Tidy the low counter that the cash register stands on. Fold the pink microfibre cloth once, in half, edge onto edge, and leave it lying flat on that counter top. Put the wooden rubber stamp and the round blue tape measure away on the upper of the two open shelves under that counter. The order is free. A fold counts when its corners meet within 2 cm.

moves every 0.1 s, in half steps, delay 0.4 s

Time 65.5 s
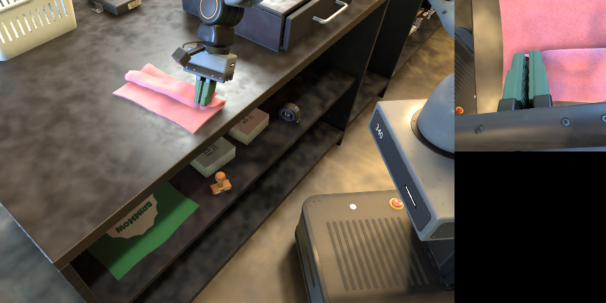C549 R485634402477589460411497545004e561539398

R494476486540506474500
R494480484542506474500
R492486486542506474500
R492494486542506474500
R490502484544506472500
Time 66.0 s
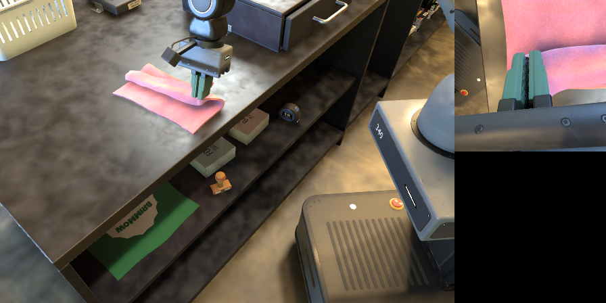C549 R484628400489597481412499547004e561537391

R490508482544506472500
R488514482542508474500
R490518484542508474500
R492522488540506474500
R492522490538504476500
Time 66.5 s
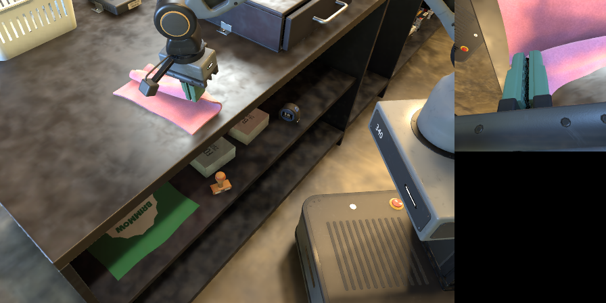C549 R482626396513597519414501552004e552545381

R496520492530504480500
R498518494524504486500
R498516498514502492500
R498514496506502496500
R498508498
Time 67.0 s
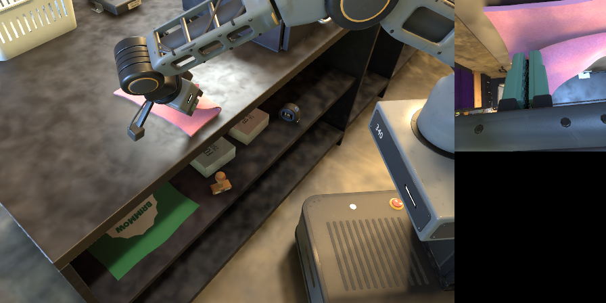C549 R480631392535579551417500556004e541563373

hold
R500500500500500500500
hold
R502500500
R508498504
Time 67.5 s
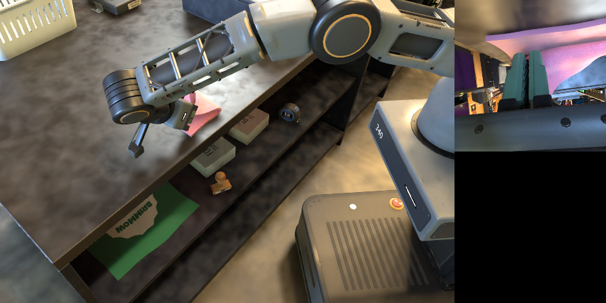C549 R479634391540572557418500558004e539570372

R516496508
R526496512
R532498514
R530500512
R522502510
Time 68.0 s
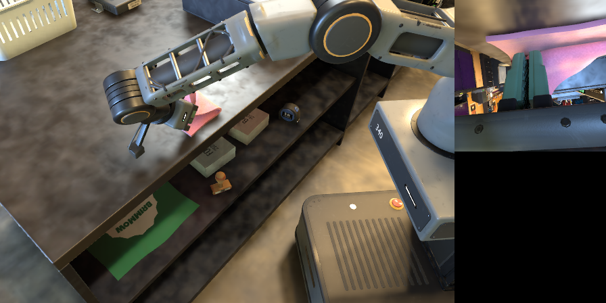C549 R480634392540572557418500557004e540567372

R512502506
hold
hold
hold
hold
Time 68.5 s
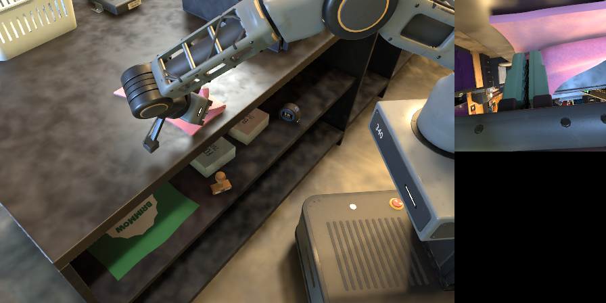C549 R487634395540572557418500557004e543560373

R500500500502502498500
R500500500506502496500
R500500498514500490500
R502500498518500486500
R502500496520500486500
R502500498520500486500
R502500498516500488500
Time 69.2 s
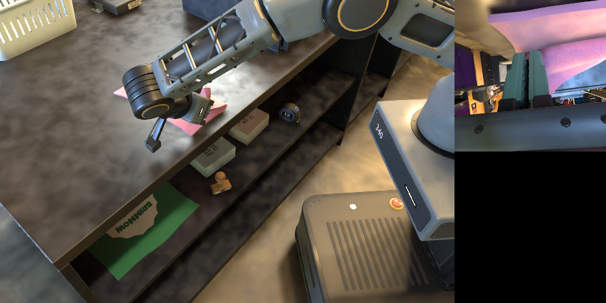C549 R487634395542568560418500558004e542562373

R500500500510500492518
R500500500
hold
hold
hold
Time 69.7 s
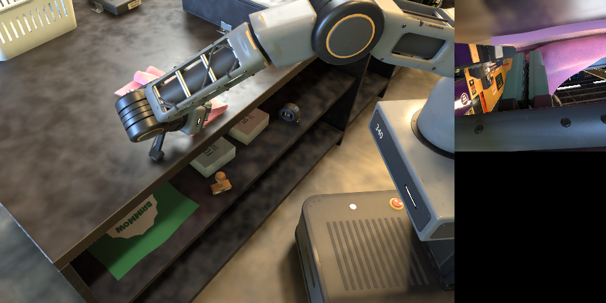C549 R488634394549554569418500558004e539570370

hold
hold
hold
R500498498
R496492492496500502500
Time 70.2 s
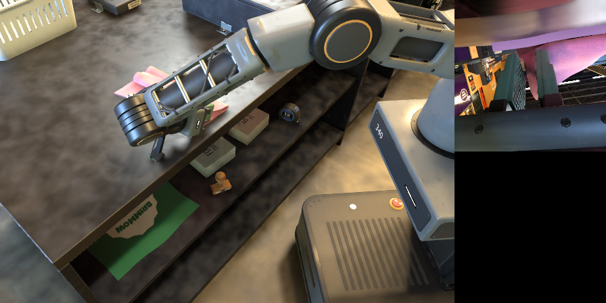C549 R488634394549553569418500558022e539570370

R492484484492500506504
R484474476488500510500
R476468474484500514513
R464466482480500522500
R456468496478498530523
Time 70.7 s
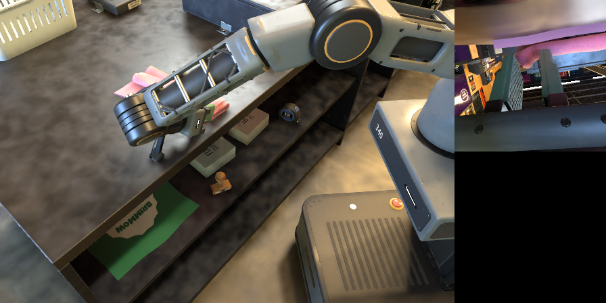C549 R487633393548555568418500558022e539569369

R444466514474496538500
R436466524472494542514
R438468526474494542500
R446474520478496536503
R462480514484498526500
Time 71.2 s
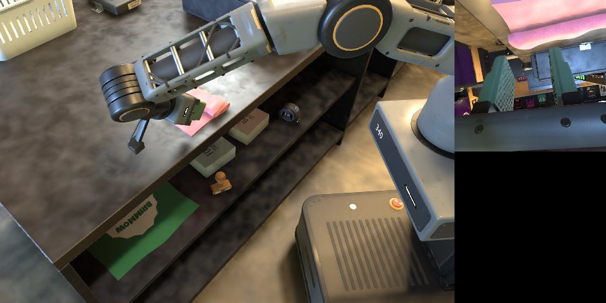C549 R478625389535573558418494557047e542562371

R476488510490498516500
R488494504496498508500
hold
hold
hold
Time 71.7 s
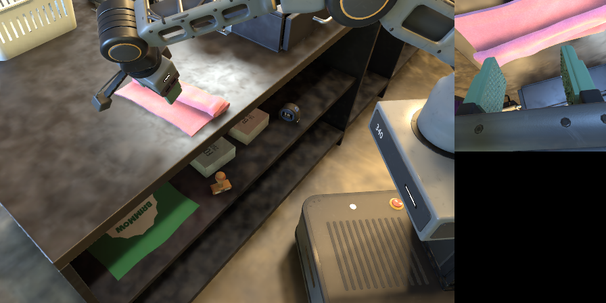C549 R465618394508590543420480557060e544557377

R504500500500506502500
R508502502498514504505
R516506502494526506500
R522510504492536508510
R528512504492548512500
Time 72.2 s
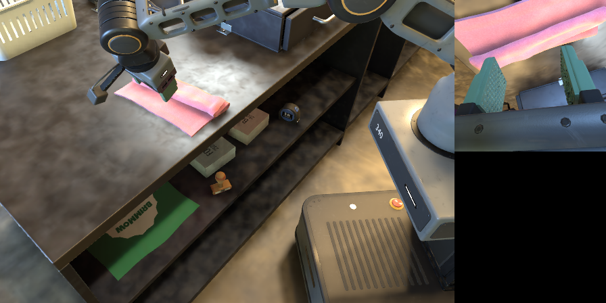C549 R464618395506591542421479558060e545556377

R534514506490556514513
R536514504488560516500
R534514504488560516505
R534514504488560516500
R532514504488560514505
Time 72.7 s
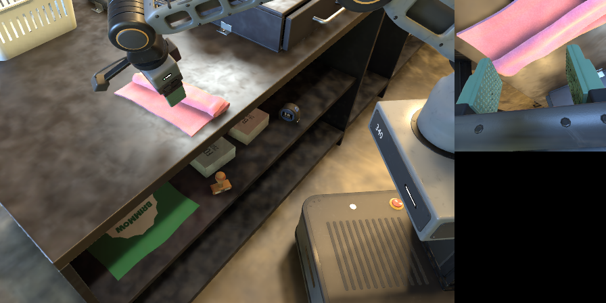C549 R470620396511594532449478583074e547552380

R534514504488560514500
R532514504488558514505
R530514504490558516500
R528516504490558516503
R524518502490556514500
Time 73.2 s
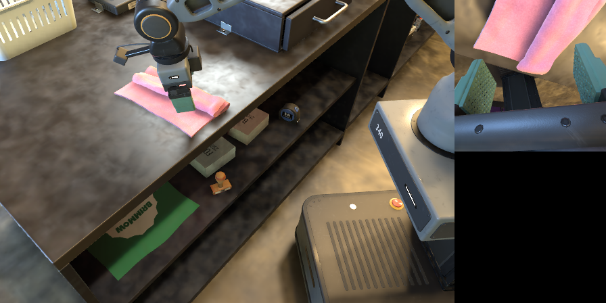C549 R479624397511598515503484599084e553544384

R518516504490548512500
R514516502492534508500
R512516502496520504500
R510522502498510502500
R508526502
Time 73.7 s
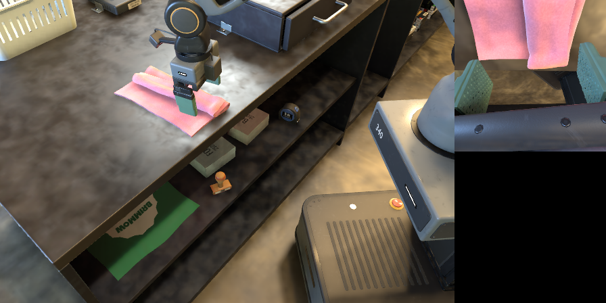C549 R486629398502600502555498583092e559538387

R506526502
R504522502
R502514500
hold
hold
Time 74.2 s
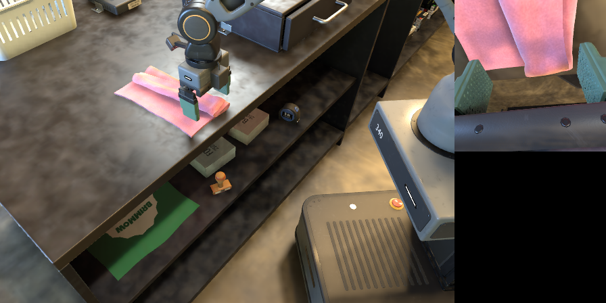C549 R488634398500600500561500579092e559538388

hold
R494498494
R490498488
R486500482
R484502480
R480502476
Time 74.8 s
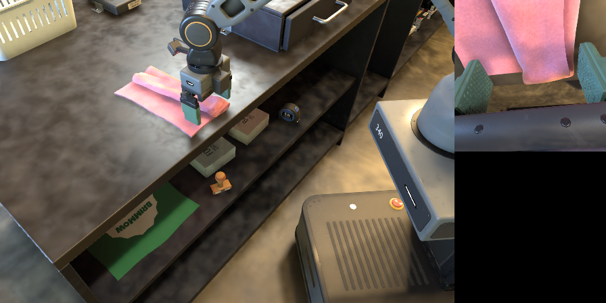C549 R488636398500600500561500579092e558539388

R480502474
R480502474
R480502474
R478504472500500502500
R478502472
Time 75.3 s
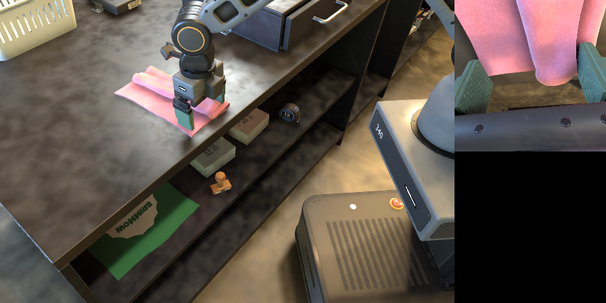C549 R484636393500600500561500579092e555541385

R476500472
R476500470
R476502470
R478500470
R478496470
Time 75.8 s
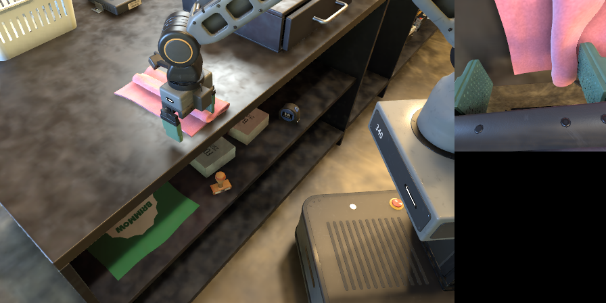C549 R479636386500600500561500579092e552545382

R478486472
R480466474
R482442474
R488418470496506500500
R494408464492512500500
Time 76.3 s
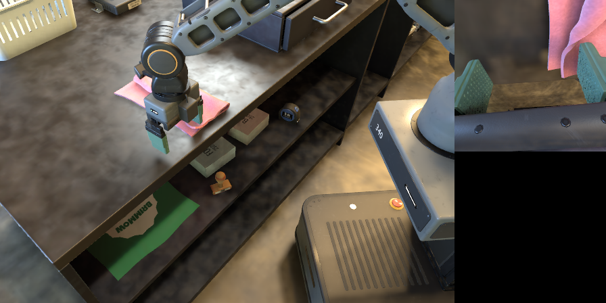C549 R473636378500600500561500579092e549549378

R498412464492516502500
R500424468492514502500
R500446476494510500500
R502468486
R500486494498502500500
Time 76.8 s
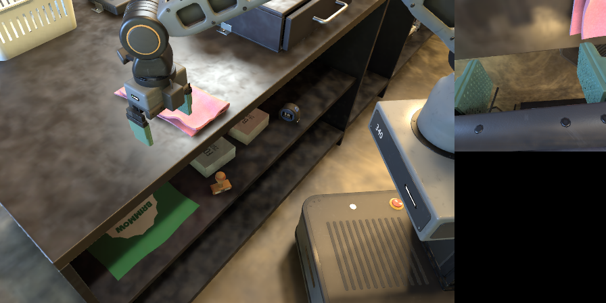C549 R469618370499600497565503576092e552545376

R500496498
hold
hold
R504506506502500500497
R508514514502498498483
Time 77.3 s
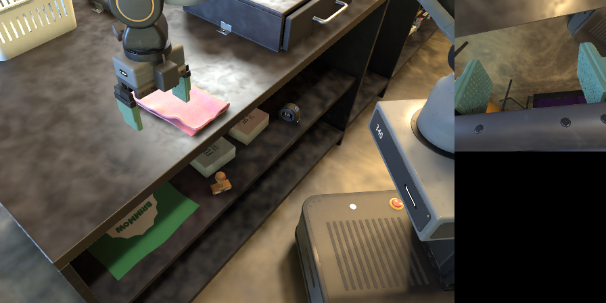C549 R470607365498600493570506571092e554543375

R514528528504496498500
R520542538504494498465
R526550548506492498500
R528554554508490498461
R528556554508490498500
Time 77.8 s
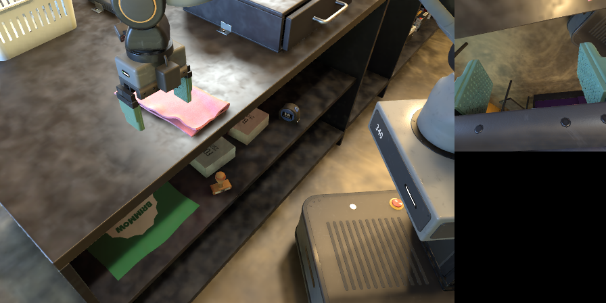C549 R471609367499600494569505572092e554542376

R526556550508492498469
R522550538506492498500
R516542526504494498500
R508532516
R504528510
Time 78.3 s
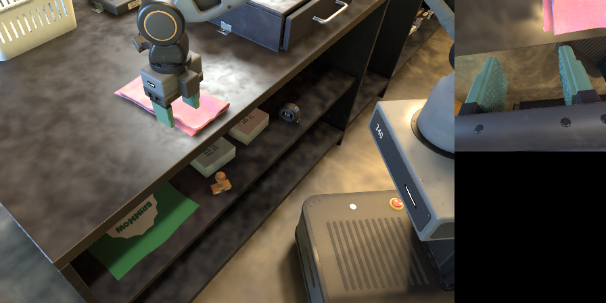C549 R477623380501600500563499577047e555541380

R504526506
R502526504
R500522502
R500520500
hold
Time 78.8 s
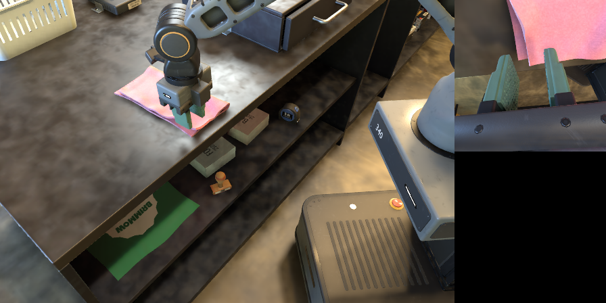C549 R480633386502600503561497579030e554543382

R500504500
hold
hold
R502498502500498500493
R504498506500498500487
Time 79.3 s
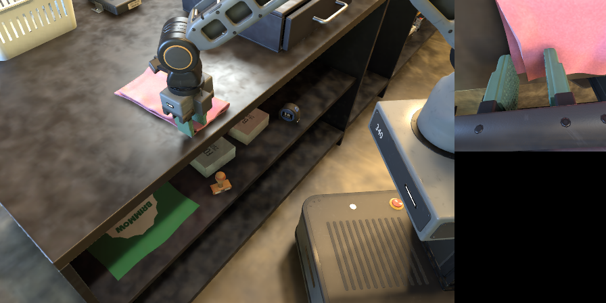C549 R480638386502600503561497579030e552544382

R504498506
R504500506500500498481
R504500506
R504500506500500500491
R506500506500500500495
R504500506
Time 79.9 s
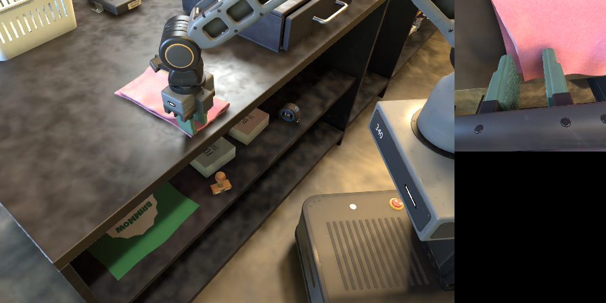C549 R481638387502600503560496580018e553544382

R502500504
hold
hold
R498492498502500502500
R496486494
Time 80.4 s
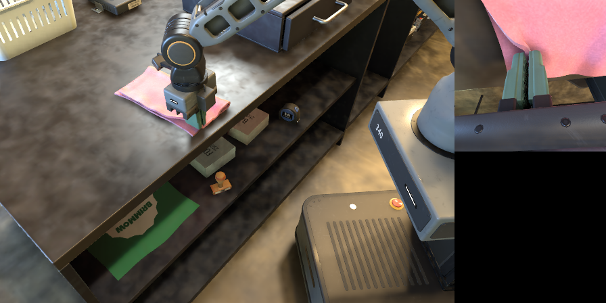C549 R482638389503600503560496580003e553543383

R490486490
R484492488
R486504490500502500500
R492510492
R496510496
hold
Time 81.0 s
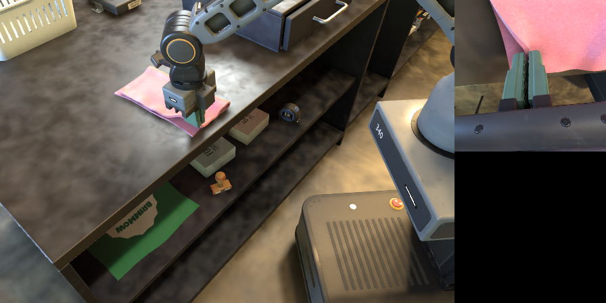C549 R481635387502600504560496580003e553543382

hold
hold
R500492500498498500500
R500482500
R498474498
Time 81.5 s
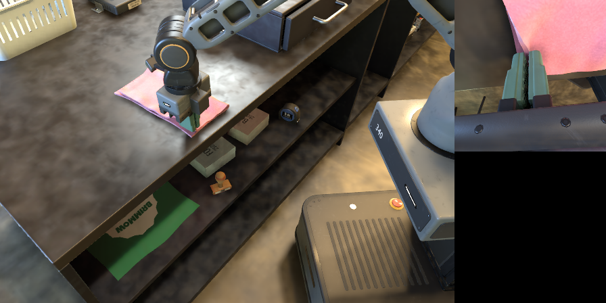C549 R479637386502600503561496579003e552545381

R494474494
R492488492
R492504492
R494518494
R498522496
R500520498
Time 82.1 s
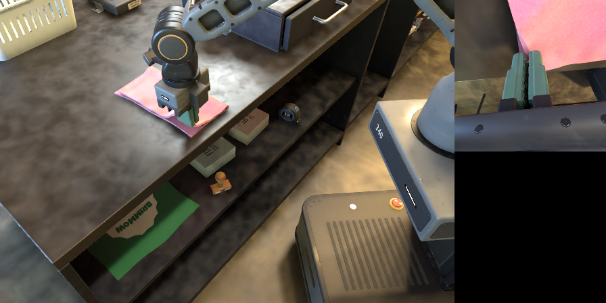C549 R478632385502600503560497580003e553543381

R500516498
hold
R500504500
hold
hold
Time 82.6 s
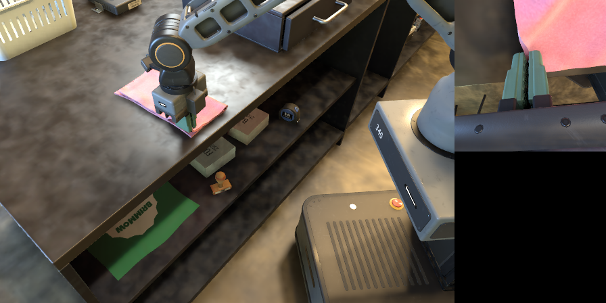C549 R477636384502600503560497580003e551546381

R500500500500500500511
R500498500500502500515
R498492498
R496482496500500500526
R494466492
R492454486500500500527
R486444474496504500500
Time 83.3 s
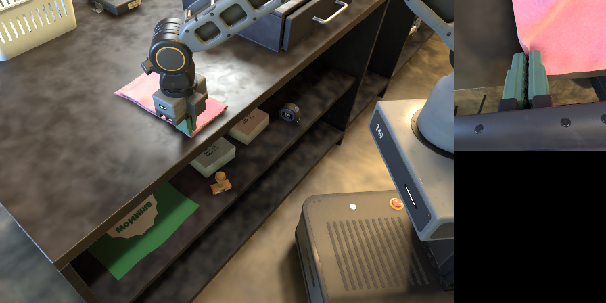C549 R477637384502600503561497579009e551546381

R482438462494510502534
R480432450492512502500
R478428446490512502532
R478436450490510502500
R482448458492508502519
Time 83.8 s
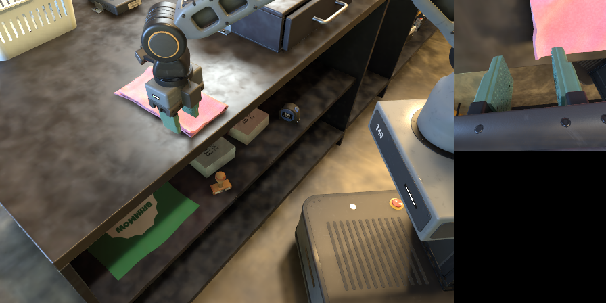C549 R475626379502600501562498578053e553543379

R488464472496506502500
R494478484498504502500
R496490492
hold
hold
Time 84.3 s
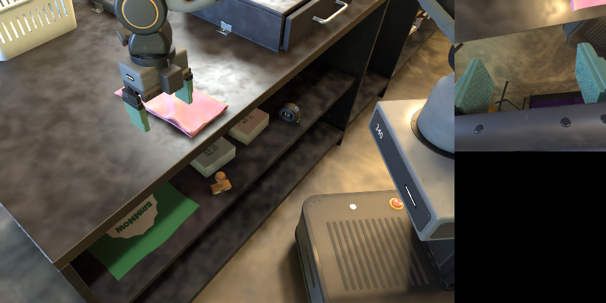C549 R470609367499600494569505572094e554543375

hold
R496504508502500502497
R488508520504498504489
R476514538508494508500
R466520556512492514477
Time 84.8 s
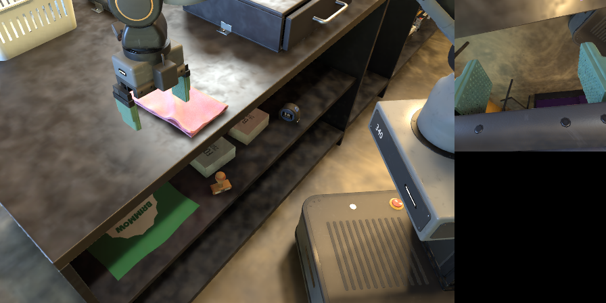C549 R469607365499600493570506571094e554543375

R456528572518490518500
R448532584522488520473
R442534590522488522500
R442534592522488524478
R442532592522488524500
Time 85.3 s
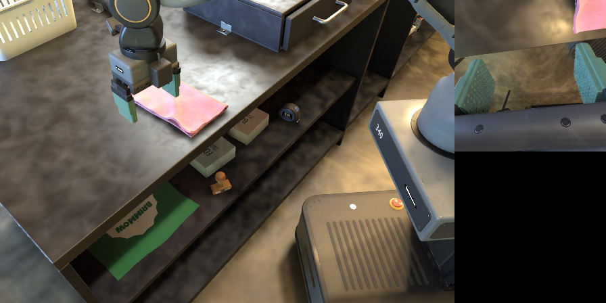C549 R462612377489599502566506575077e551546378

R442534588524488524485
R444532588522488522500
R448530582522488522491
R458530566518490520500
R470530544514492516500
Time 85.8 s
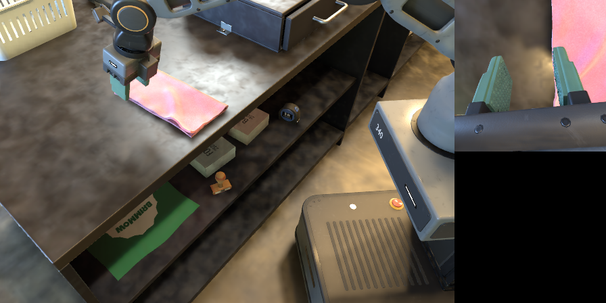C549 R446622402467592520555501583035e545555385

R482528526
R490526516504498504500
R494526510
R498526504
R498524502
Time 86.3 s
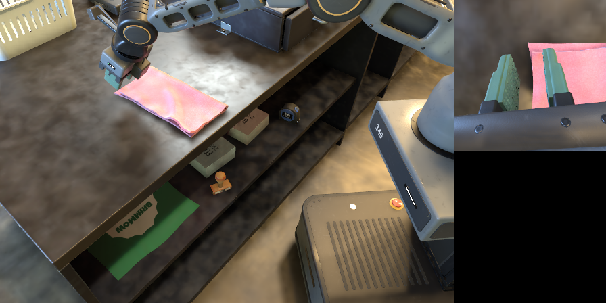C549 R438629415455585528549498587028e542564390

R500520500
R500512500
hold
R500500500
hold
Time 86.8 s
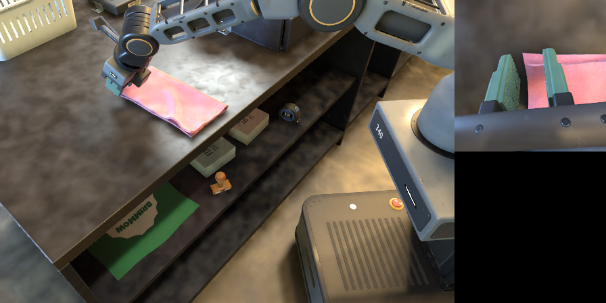C549 R437635416454584528549498587028e540568390

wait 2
R500502500500500500494
R502502502
R502502504500500500488
R504500506
R504500506500500500490
R504498506
R502500506500500500495
